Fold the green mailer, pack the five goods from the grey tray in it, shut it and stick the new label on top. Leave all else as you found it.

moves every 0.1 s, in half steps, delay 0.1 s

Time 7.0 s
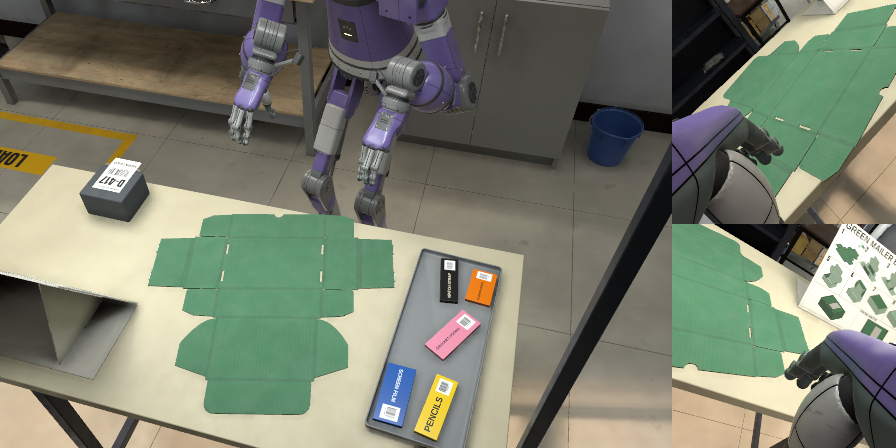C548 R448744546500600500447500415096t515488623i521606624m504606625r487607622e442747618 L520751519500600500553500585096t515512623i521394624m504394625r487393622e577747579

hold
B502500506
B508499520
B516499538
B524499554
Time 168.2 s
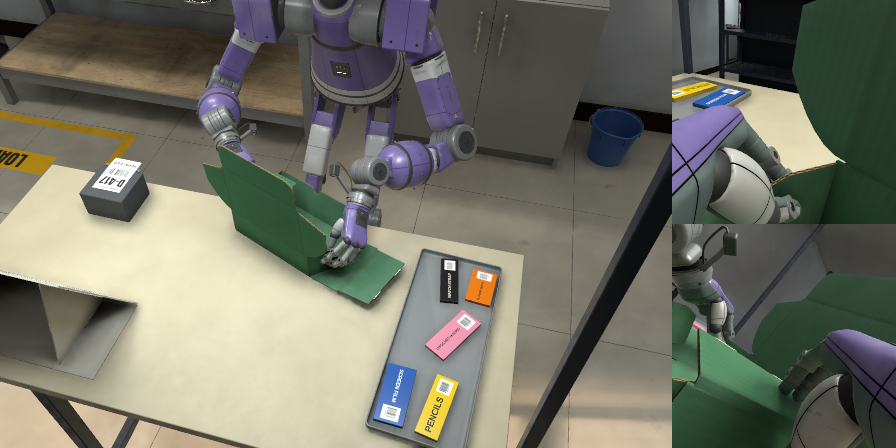C548 R446767508520577439535436431060t515512625i521586625m504588625r487589621e416766623 L491774464439573471472515595000t516460624i522447626m504449625r487453621e572761547

Rt500495499i500503500 Lt498472486m500502499
Rt500499500
Ri501501500
R502500499507502499500t500499500i501502500m500502500r500502500
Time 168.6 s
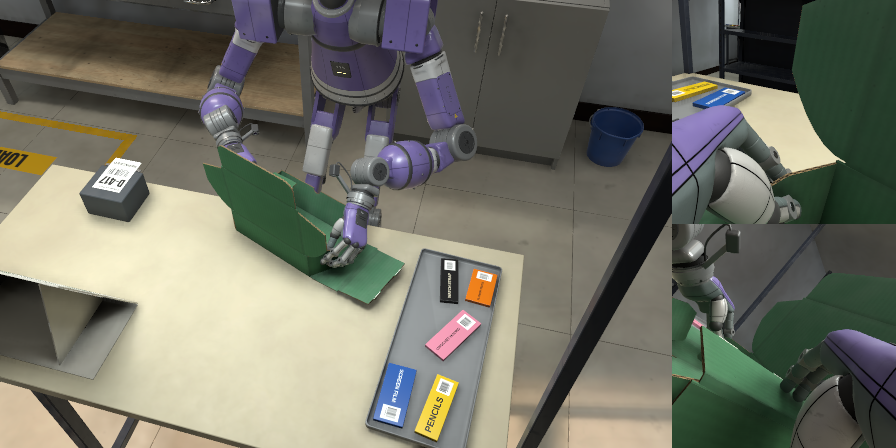C548 R446767508520576439535436432069t515504624i520589625m504588625r487589621e416767623 L491774464439573471472515595000t515460624i522447626m504449625r487453621e572761547

R502498503517508502500i501502500
R504494505525512503500t500497500i501504500m500504500r500503500
R502492506528516504500m500503500
R502492506528516504500t500497500i500504500m500504500r500503500
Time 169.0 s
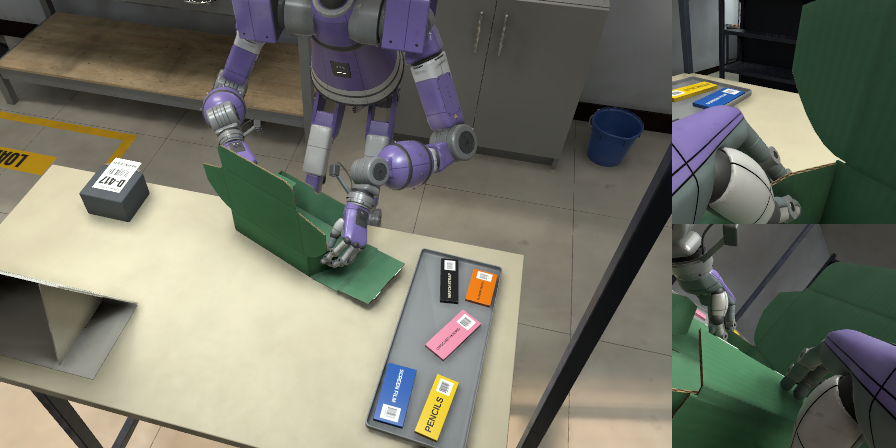C548 R447766509516584447531445422075t515503624i521593625m504592625r487591621e421770619 L491774464439573471472515595000t515460624i522447626m504449625r487453621e572761547

R504492505529514505500t500498500
R505492504529514505500t500497500i500504500m500504500r500504500
R505492504526514505500t500497500i500503500
R505492504526514505500t500496500i500504500m500503500r500504500
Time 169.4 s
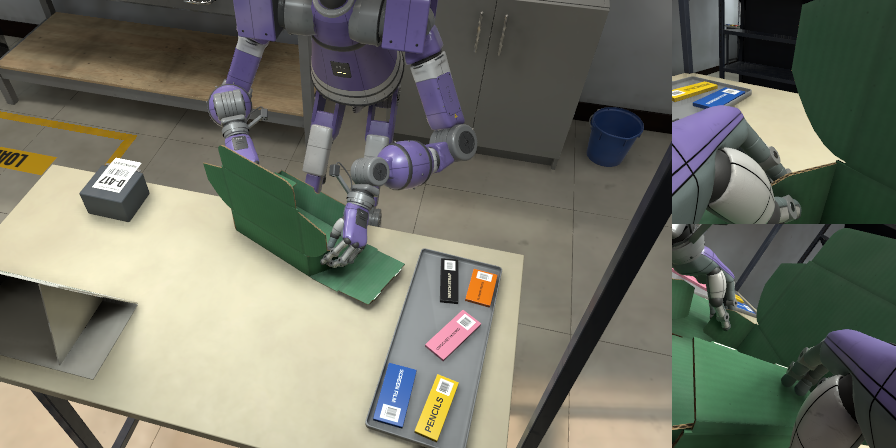C548 R447765511509592461525460411082t515500624i521597625m504597625r487594621e423771611 L491774464439573471472515595000t515460624i522447626m504449625r487453621e572761547

R505490504528514504500r500502500
R506490505525516503500t500497500i500503500m500502501r500503500
R509492505520520502500
R509496505514524502500t500497500i499503500m500502501r500503500
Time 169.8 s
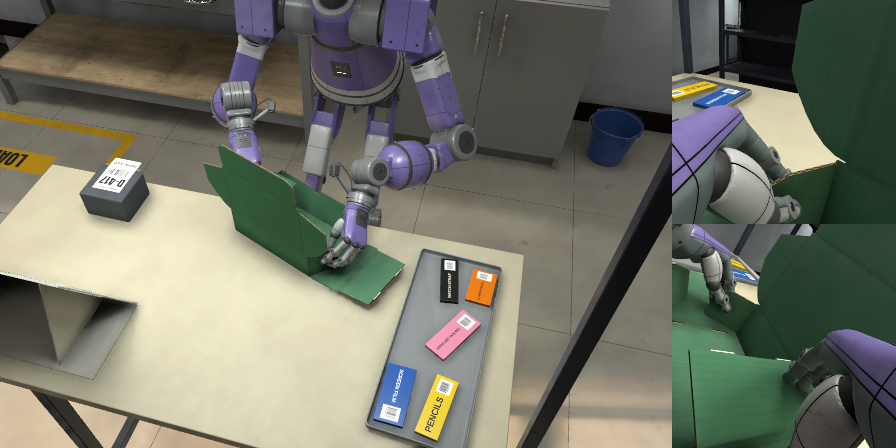C548 R448763513503598479514479403092t515495624i521601625m504602625r487599621e425770597 L491774464439573471472515595000t515460624i522447626m504449625r487453621e572761547

R511498504511526501500i499501500m500500501
R514498505511528501500t500497500m500501500r500504500
R515498503511528501500i500499500m499500500
R517498502508528501500t500497499i500501500m499501500r500504500e509492465
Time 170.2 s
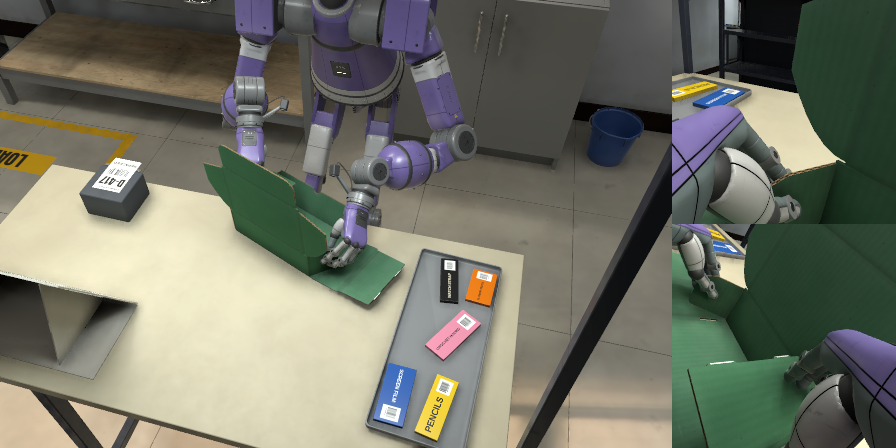C548 R450762514499599486497486401096t515492624i521603625m504605626r487602622e430771592 L491774464439573471472515595000t515460624i522447626m504449625r487453621e572761547

R515498503508528501500r500502500e495486464
R514498502510528503500t500497499i501503499m500501500r500503500e491482459
R516496498508528501500e549500465
R513498497507522499500i501502499m501499500e589514481
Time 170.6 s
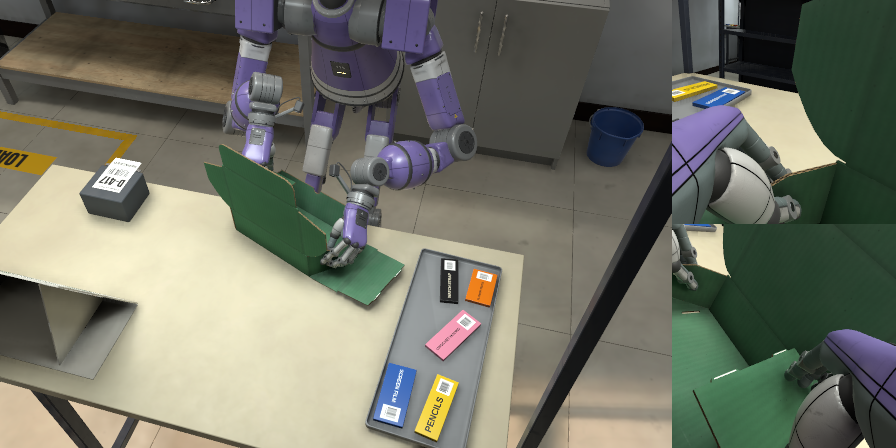C548 R453761515495600493475492404096t514489623i521605624m503608625r487606622e434769583 L491774464439573471472515595000t515460624i522447626m504449625r487453621e572761547

Rt501499500e569512497
R501502502503502500500m501497501
hold
Ri500499501
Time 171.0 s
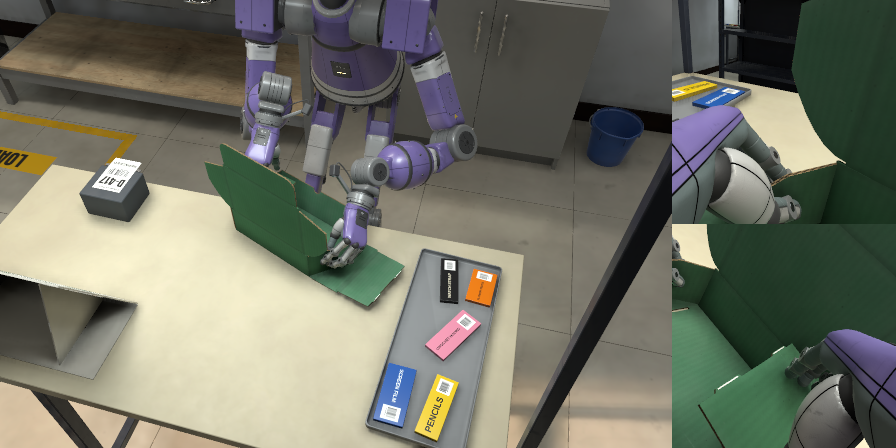C548 R455761515495600495468494406096t515487623i522607623m504609625r487607621e442771583 L491774464439573471472515595000t515460624i522448626m504449625r487453621e572761547

Rm500496501 Lt497472486i496526486
Ri499500500m500498500
Rt500494498i499507497m500502498r500502499
Rt498486493i500516491m500509494r500508495
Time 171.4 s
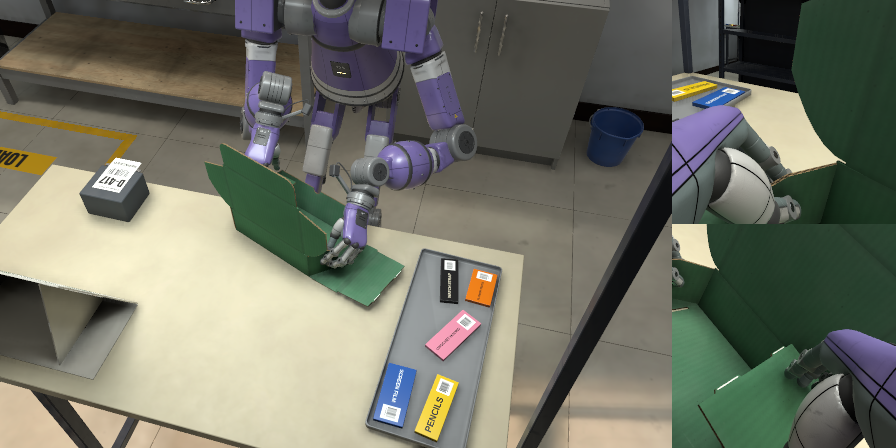C548 R455761515495600495468494405096t515488623i521606624m504608625r487607621e442771583 L491774464438573471472515595000t515460624i522448626m504449625r487453621e572761547

Rt500480487i500520485m500518487r501513492
Rt501483487i500516487m500520486r500520486
Rt500490490i500509491m500513490r500515489
Ri500505496m500506495r500509492
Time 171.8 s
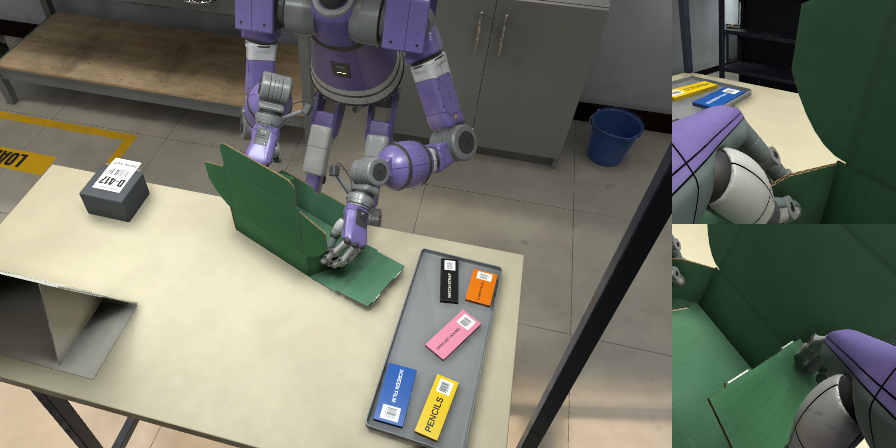C548 R455761515495600495468494405096t515468611i521626611m504625613r488621613e442771583 L491774464438573471472515595000t515460624i522448626m504449625r487453621e572761547

Rt497498498i501502497r500504496
Rt500499499i501502498
R503504500497504500500
R507510502490510497500
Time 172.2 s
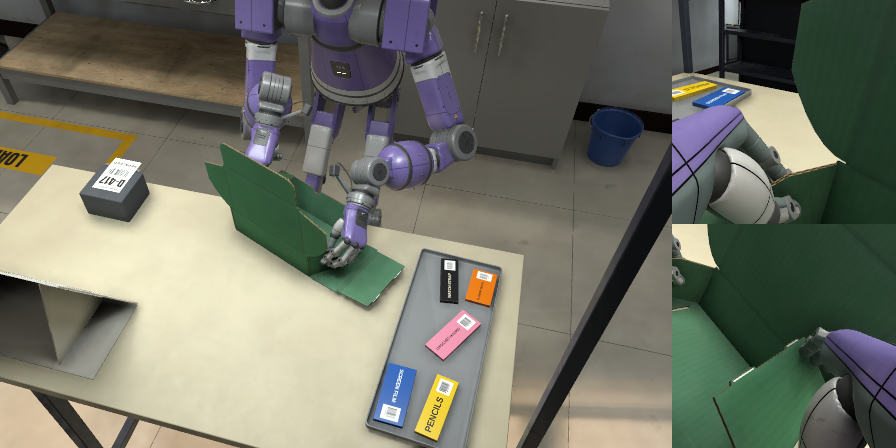C548 R455761515495600496468494405096t513464607i521630606m504631608r487631605e442771583 L491774464438573471472515595000t515460624i522448626m504449625r487453621e572761547

R512514503486514495500t501500500i500500501
R512516503484516495500i500499501
R512518503482514496500i500497502m500499500
R511518504482512499500i500496503
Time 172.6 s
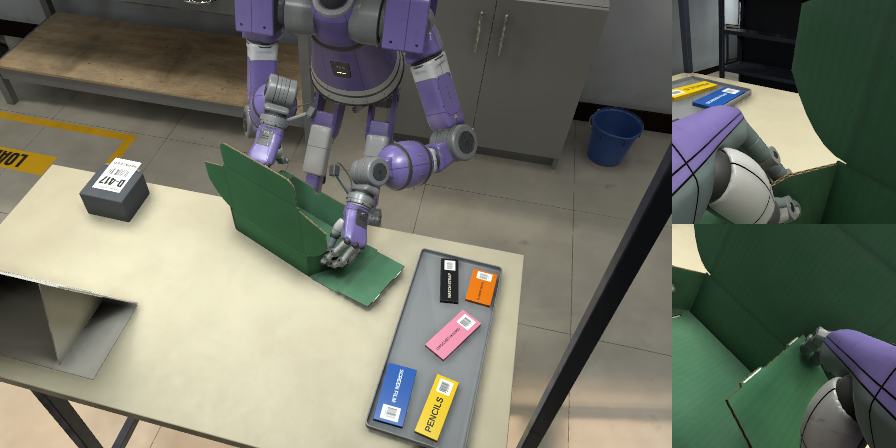C548 R457763515497599487459487410096t515464606i521633605m504631608r487631604e445773589 L491774464438573471472515595000t515460624i522448626m504449625r487453621e572761547

R511518504480510503500t500501501m500499501r500499501
R510520503478510504500i500497503
R507516502482506503500t500504504i500494505m500496504r500495504
R500506500490502503500t500505504i500495503m500498501 Lm500502499r502506497
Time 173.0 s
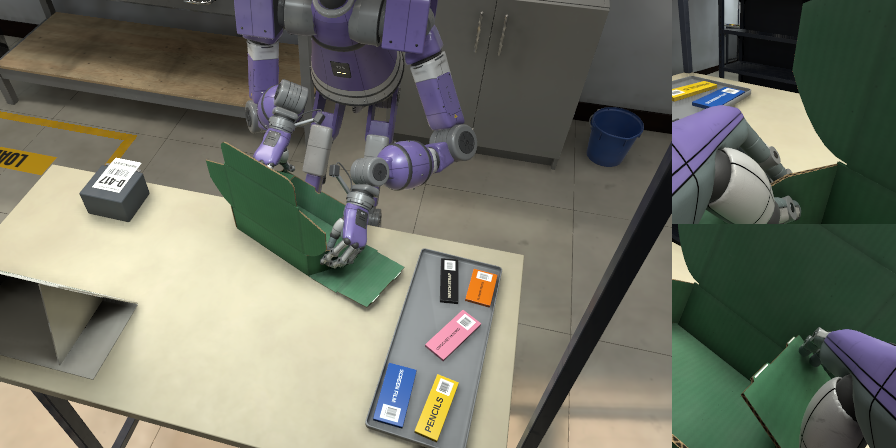C548 R459767515494596473452473416096t515464607i521631606m504630609r487630605e445775599 L491774464438573471472515595000t515460624i522448626m504449625r487452621e572761547

R498502497492498503500t501515510i500490506m500495502r500494505
R496502495492498503500t501519511i500489506m500494502e474498505
R496500498492498503500t500512507i500493504m500497501e467496500 Lt498472486r501505497
R496496498495498504500t500502501i500498502r500498502e468494497
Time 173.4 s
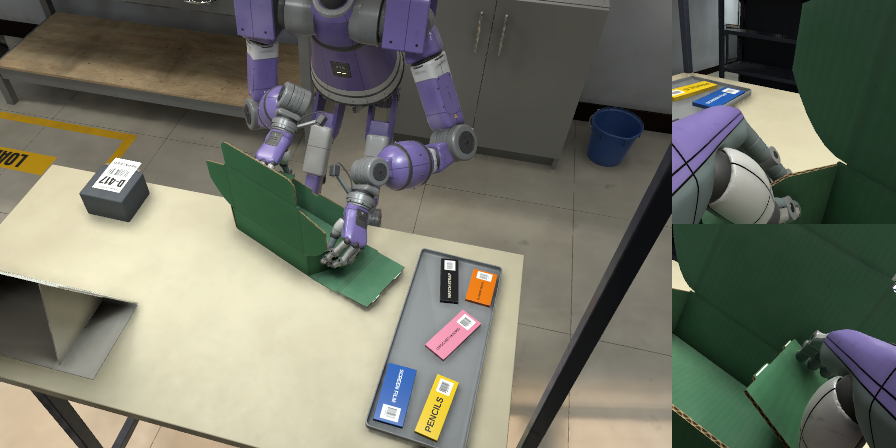C548 R459767515492594467453467418096t515476615i521623612m504624612r487624610e443775602 L491774464438573471472515595000t515460624i522448626m504449625r488452621e572761547

R496494498495498504500t500494497i500502499m500502500r500498502e476494498
R498494497494498502500
R499496498494498502500t500497499i501500500m500500501r500498501
R497496500494496502500t500500501i500499501
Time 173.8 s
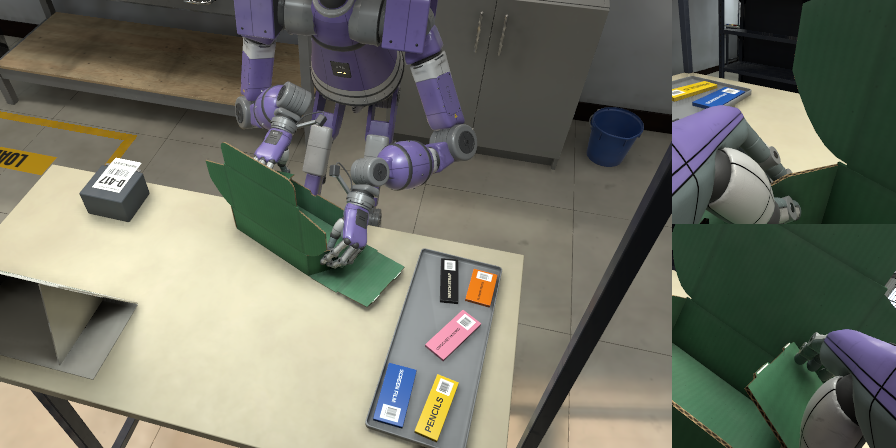C548 R458765514491592462455463419096t515475615i520622612m504624612r488622612e438774602 L491774464438573471472515595000t515461624i522448626m504449625r488452621e572761547

R497496500494496502500t500502502i500498502m500498501
R499496498494498502500t500504502i500497502m500498501r500499501
Rt500506502i501496502m500497502r500498502
Rt500507502i501495502m500497502r500498502
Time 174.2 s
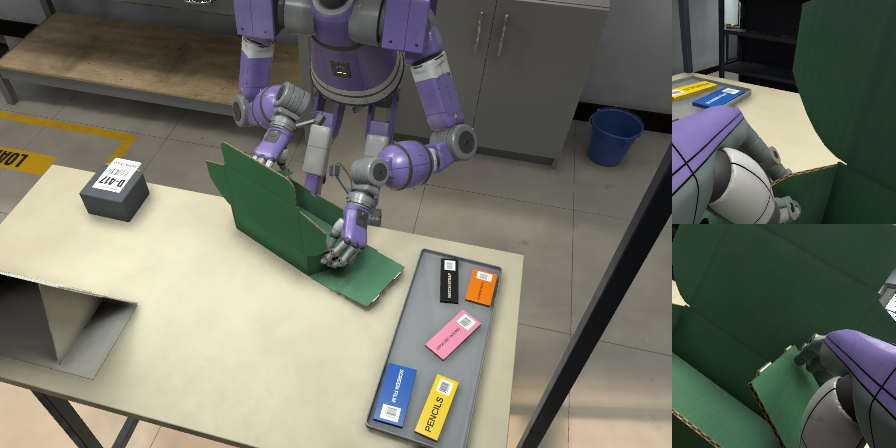C548 R458764514490590458457458420096t515477617i520621614m504623613r488620613e436774604 L491774464438573471472515595000t515461624i522448626m504449625r488452621e572761547

Rt500507503i501495503m500497502r500498502
Rt499500500i500498502m500499501r500498501
Rt500497499i500500501m500500501r500498501
Rt500498499i500499501m500499501r500498501
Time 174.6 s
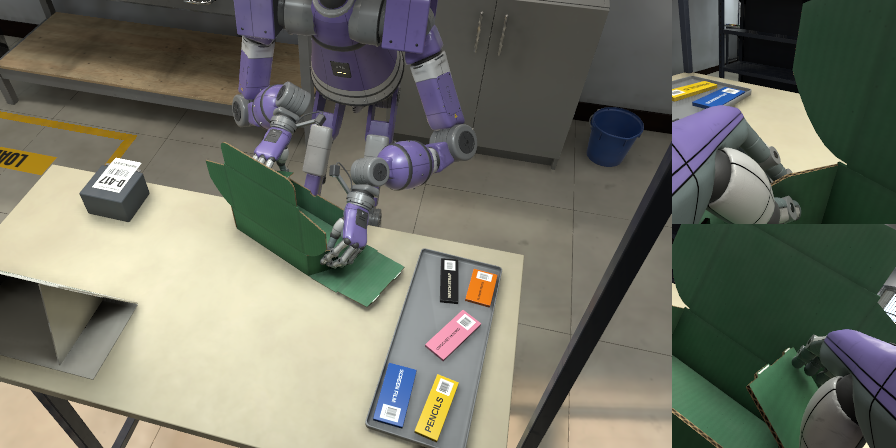C548 R458764514490590458457458420096t515482619i521618616m504619616r488618615e436774604 L491774464438573471472515595000t515461624i522448626m504449625r488452621e572761547

Rt500501501i500497502m500498502r500498502
Rt500503501i500496502m500497501r500498501
Rt500505502i500496503m500497502r500498501
Rt500505502i500495502r500498501
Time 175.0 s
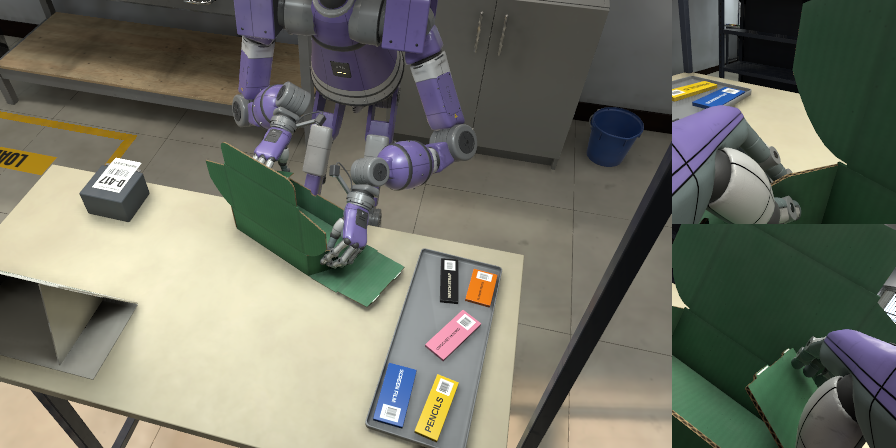C548 R458764514490590458457458420096t515481618i521617617m504618617r488615617e436774604 L491774464438573471472515595000t515461624i522448626m504449625r488452621e572761547

Rt500505502m500498501
Rt500505502i500495502m500498501r500498501
Li496526486m500501500r501504498
R499502498503502500500
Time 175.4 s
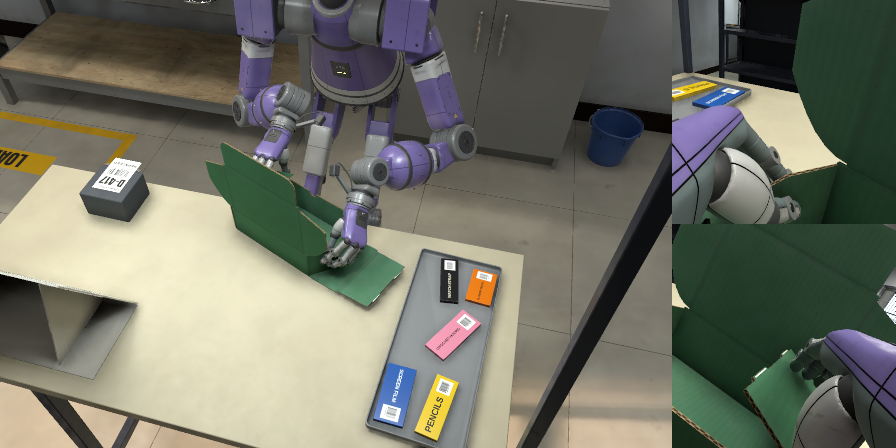C548 R458764514490590458457458420096t515484620i521614618m504615619r488613618e436774604 L491774464438573471472515595000t515461624i522448626m504449625r488452621e572761547

R496504498510506503500t501504502i500497502m500499501r500499501
R496506498514510505500t501505501i500496502m500498501r500498501
R498508497515510503500t501505501m500498501
R498510497515510503500m500498501r500498501
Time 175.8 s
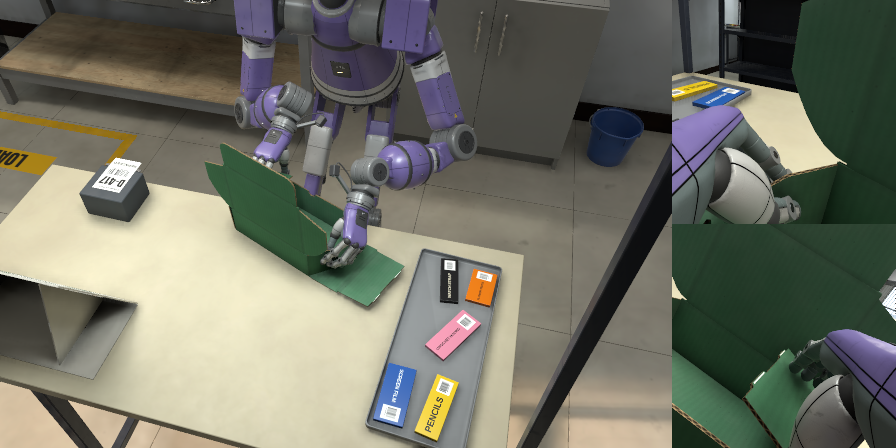C548 R457765514486592464454462420096t515487621i521612620m504613620r488611619e439774600 L491774464438573471472515595000t515460624i522448626m504449625r488452621e572761547

R498510497515512503500t501500500i500499501m500500501
R498510497516510505500t500497500
R500510497518506507500t500496499
R500512497518504507500t500491497i500504498m500503499r500507496
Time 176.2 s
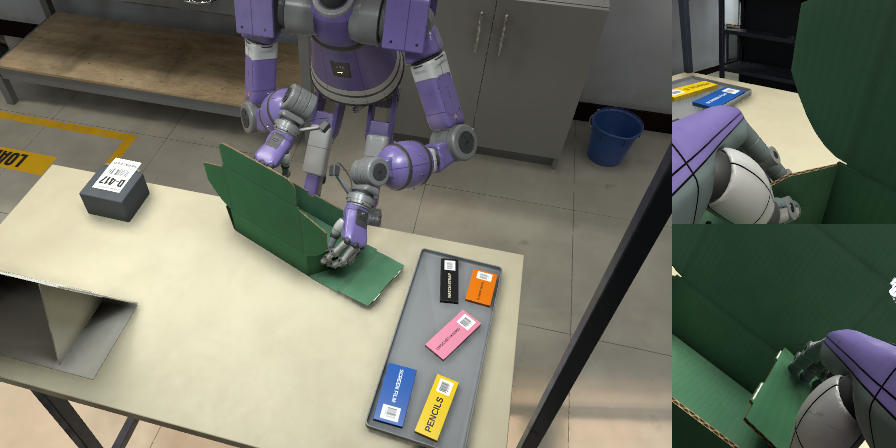C548 R457767514481595476449469419096t515486621i521611620m504613621r488610620e444774594 L491774464438573471472515595000t515461624i522448626m504449625r488452621e572761547

R502512496519502508500i500505497m500504498
R502512496521502507500i500505498
R500512497519502505500i500502499m500502499 Lt499472487m500502499
R500510497514502505500i500499500
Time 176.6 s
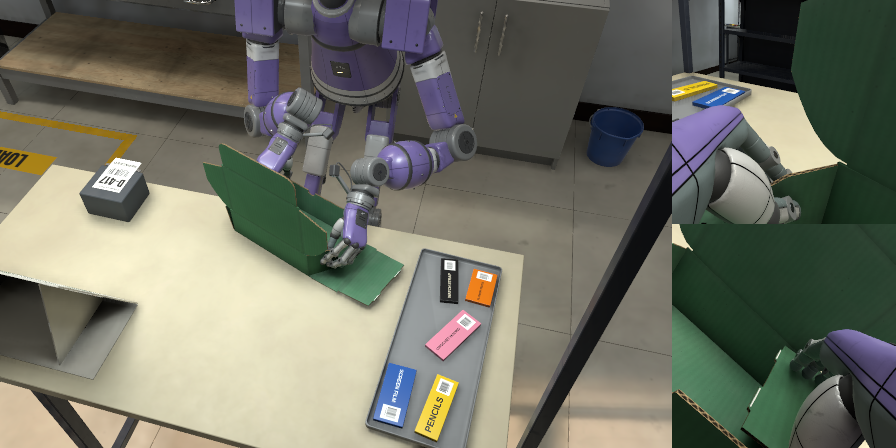C548 R457769514475596489449477417096t515478618i521617618m504617619r488616616e447773589 L491774464438573471472515595000t515461624i522448626m504449625r488452621e572761547

Rm501499501e497496487
R499504498503500500500
Rm501498502
Rm500497502
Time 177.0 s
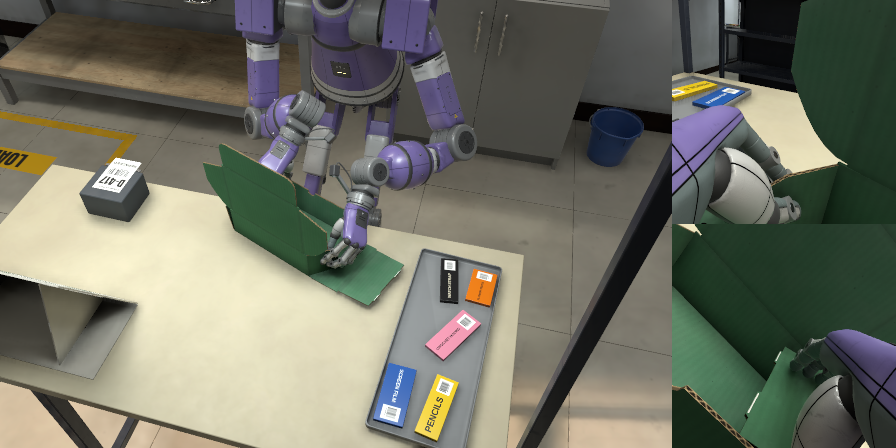C548 R457770514473596493449480416096t515478618i521615618m504618618r488617616e446772587 L491774464438573471472515595000t515461624i522448626m504449625r488452621e572761547

hold
hold
R495500506502494496500t500499499i500503498m501500499r500503498
R491500512501488494500t500497498i500504498m501501498r500503497
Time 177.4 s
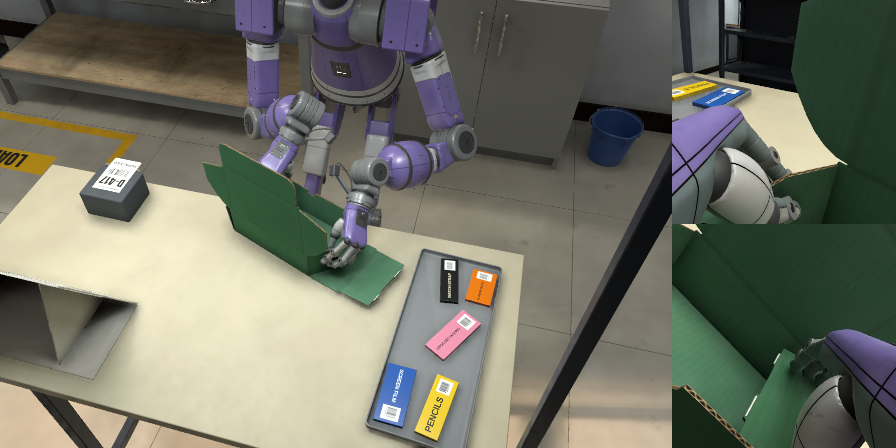C548 R457770514473596493450480416096t515478618i521615618m504618619r488617616e446772587 L491774464438573471472515595000t515461624i522448626m504449625r488452621e572761547

R490500513499486493500t500495496i500505497m501503496r500505496
R490500513499486493500t498496498r500502498
R487496513501480492500t500496498i500503498m500502498r500503498
R486496511504476492500t500497498i500503498m500502498r500503498
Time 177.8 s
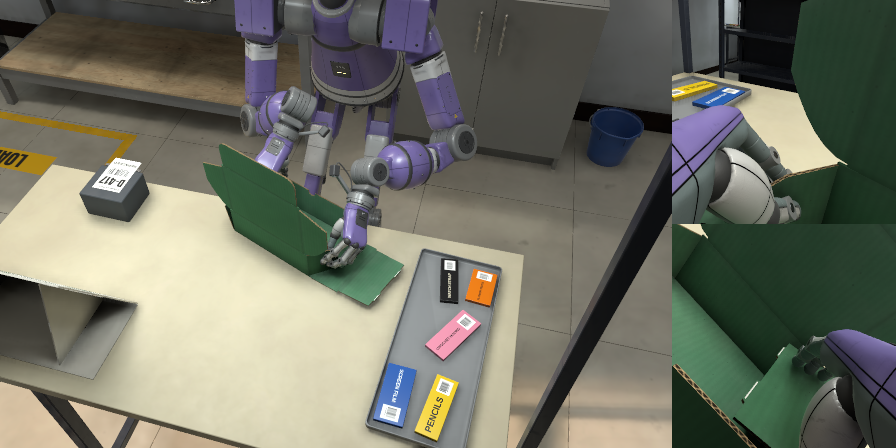C548 R455770516478597490456481412096t515474615i521620615m504622615r488621612e442773591 L491774464438573471472515595000t515461624i522448626m504449625r488452621e572761547

R482496509505474491500m500502499
R482496509505474491500t500498498i500502498m500502498
R482496506504474492500i500501499
R484496505504474492500t500502502i500497503m500498502r500497502
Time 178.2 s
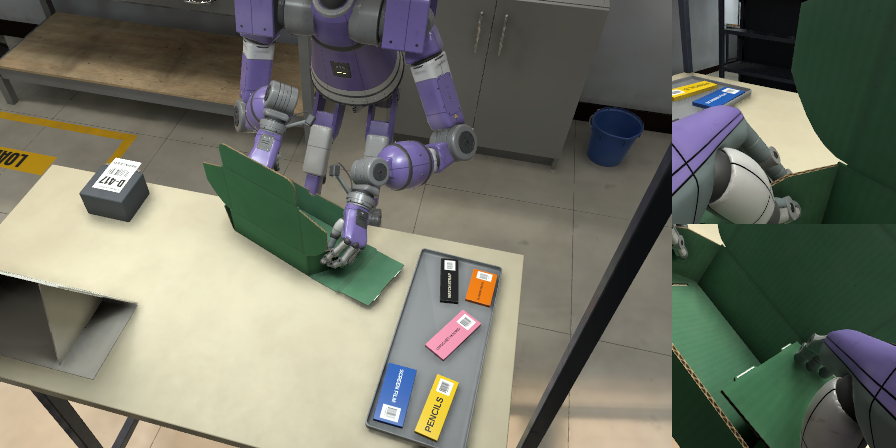C548 R452769518485598490472486405096t515470613i521624613m504625613r488624610e436773595 L491774464438573471472515595000t515461624i522448626m504449625r488452621e572761547

R484498502502476496500t500502501i500497501m500500501
R485498497497480500500t500509505i500493503m500497501r500496503
R485498494493480501500t501518508i500488505m500494502r500496503
R487498493493480501500t501520508i500488505m500493502
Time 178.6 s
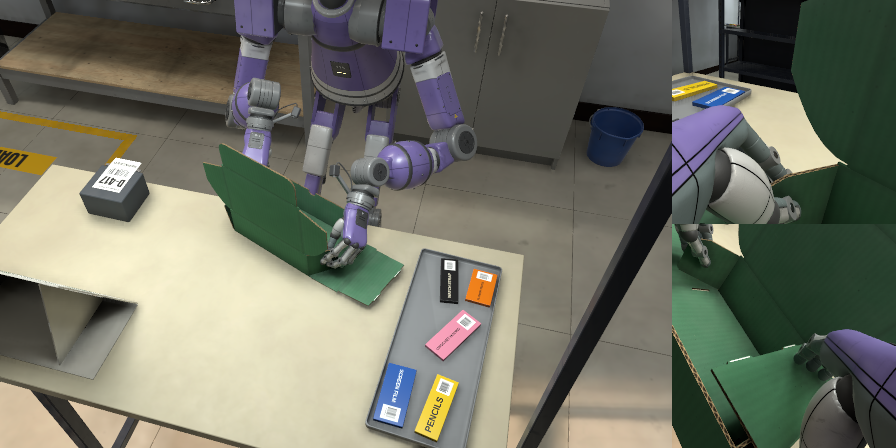C548 R449768519490599487490486401096t515475616i521620614m504623613r488620613e428772600 L491774464438573471472515595000t515461624i522448626m504449625r488452621e572761547

R488498494494480502500t501520507i500488505m500494502
R489498493494480502500t500513504i500491504m500496502 Lt500472486i497527485r500504498
R489498493493480501500t500511502i500492503m500496502r500498501
R488498491493480501500t500508501i500493503m500496503r500497502
